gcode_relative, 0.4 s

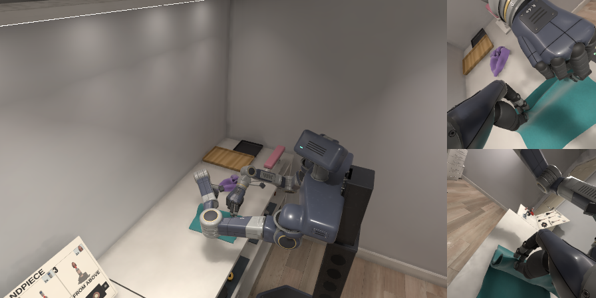R 400 -24 100, 2 32 -95, 5 94 32, 2, tips 15 34 125, 24 51 126, 7 50 126, -10 43 56, -22 42 51. L 538 -26 97, 2 23 -97, 8 97 23, 0, tips 14 -34 124, 24 -49 125, 7 -49 125, -10 -43 56, -22 -42 51. Base. Camera -35 1060 1179, 37 -78 -51, -90 -44 2

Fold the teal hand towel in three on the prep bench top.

T1 G91 G1 X0.6 Y32.0 Z21.6 A-6.2 B0.4 C-0.4 S0.0
T2 G91 G1 X0.5 Y32.1 Z23.2 A-4.5 B0.1 C0.2 S0.0
